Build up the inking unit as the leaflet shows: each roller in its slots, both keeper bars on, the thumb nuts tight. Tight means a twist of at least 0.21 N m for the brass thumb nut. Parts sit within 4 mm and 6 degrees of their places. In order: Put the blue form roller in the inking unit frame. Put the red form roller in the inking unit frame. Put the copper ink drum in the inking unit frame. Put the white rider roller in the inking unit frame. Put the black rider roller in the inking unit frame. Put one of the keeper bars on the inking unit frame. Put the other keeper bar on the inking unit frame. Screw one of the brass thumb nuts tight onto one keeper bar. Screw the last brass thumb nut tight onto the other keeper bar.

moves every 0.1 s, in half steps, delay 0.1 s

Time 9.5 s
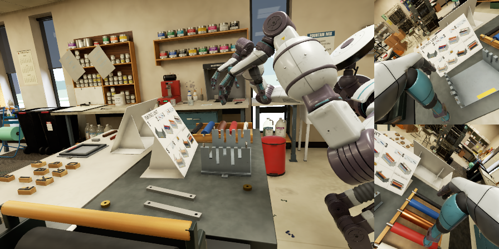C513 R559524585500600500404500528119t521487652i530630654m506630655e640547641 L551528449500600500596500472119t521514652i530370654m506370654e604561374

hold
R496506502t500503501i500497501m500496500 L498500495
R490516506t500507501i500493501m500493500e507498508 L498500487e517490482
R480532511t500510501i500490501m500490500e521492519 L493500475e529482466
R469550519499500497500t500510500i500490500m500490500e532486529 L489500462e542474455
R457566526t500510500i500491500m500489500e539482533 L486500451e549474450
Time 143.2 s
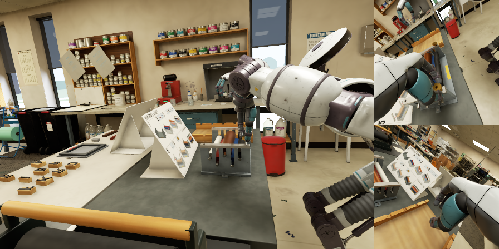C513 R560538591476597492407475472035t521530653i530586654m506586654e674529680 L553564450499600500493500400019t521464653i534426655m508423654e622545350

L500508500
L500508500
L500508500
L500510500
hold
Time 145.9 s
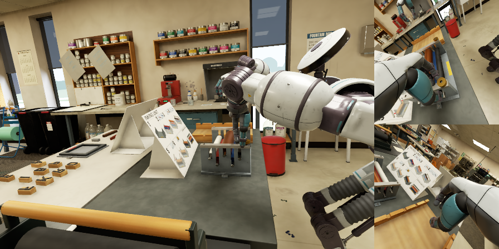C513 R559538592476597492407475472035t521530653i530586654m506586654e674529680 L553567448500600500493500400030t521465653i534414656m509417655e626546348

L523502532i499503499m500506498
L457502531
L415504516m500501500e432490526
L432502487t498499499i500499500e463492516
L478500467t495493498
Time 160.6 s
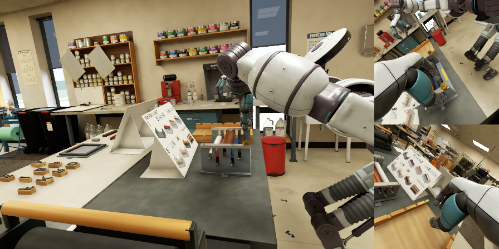C513 R560538591476597492407475472035t521530653i530586654m506586654e674529680 L550548442500600500473500404038t522472653i534413655m509413654e613545354

L491456467500464500500
L493460471501468503500
L496472479499476502500
L496482486499486502500
L497492494500494500500
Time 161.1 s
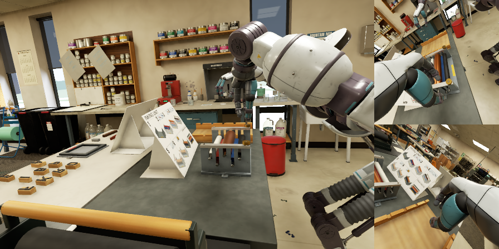C513 R560538591476597492407475472035t521530653i530586654m506586654e674529680 L548538434500600499504499400038t522472653i534413655m509413654e619543351

L498498499
hold
hold
hold
hold
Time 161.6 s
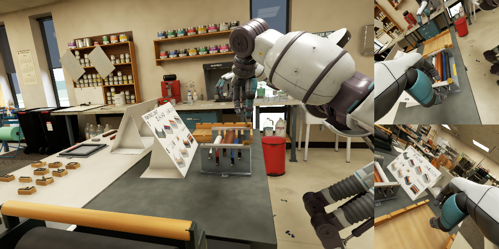C513 R560538591476597492407475472035t521530653i530586654m506586654e674529680 L548537433500600500505500400038t522472653i534413655m509413654e619543351

hold
hold
hold
hold
hold
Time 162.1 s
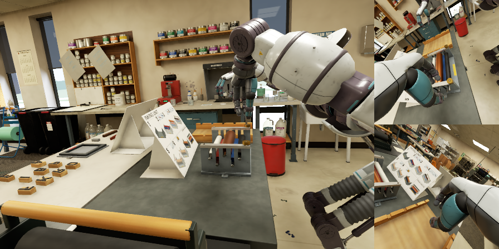C513 R560538591476597492407475472035t521530653i530586654m506586654e674529680 L548537433500600500505500400038t522472653i534413655m509413654e619543351

done
